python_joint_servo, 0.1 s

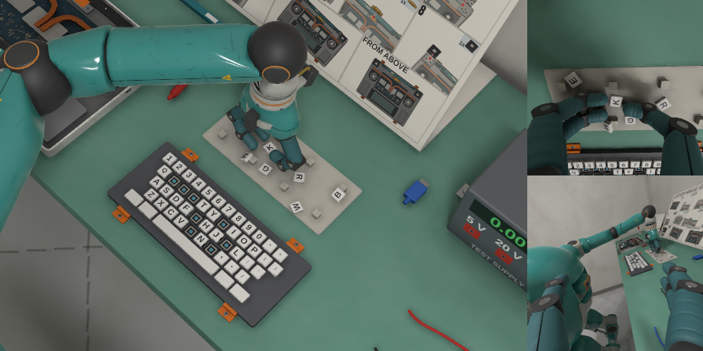R joints 2 79 43 118 -16 70 -140, 347 -253 204, 3 99 -10, 95 -6 -31, 126, tips 0 -75 146, 12 74 147, -12 74 147. L joints 103 57 -56 86 -94 101 -44, 580 180 3, 0 0 -100, -10 -99 0, 18, tips 0 18 130, 12 -17 131, -12 -16 130. Torso joints 355. Base. Camera 72 -194 1083, 39 28 -88, 66 -75 5
right.servo_j([0.029, 1.371, 0.746, 2.063, -0.275, 1.224, -2.448])
right.gripper.move(0.126)
right.move_thumb(0.000, -0.075, 0.146)
right.move_index(0.012, 0.074, 0.147)
right.move_middle(-0.012, 0.074, 0.147)
left.servo_j([1.789, 0.987, -0.984, 1.508, -1.646, 1.758, -0.767])
left.gripper.move(0.018)
left.move_thumb(0.000, 0.018, 0.130)
left.move_index(0.012, -0.017, 0.131)
left.move_middle(-0.012, -0.016, 0.130)
torso.move(0.355)
base.move(0.000, 0.000, 0.000)

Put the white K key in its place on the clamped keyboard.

left.servo_j([1.787, 0.988, -0.985, 1.506, -1.647, 1.756, -0.779])
left.gripper.move(0.017)
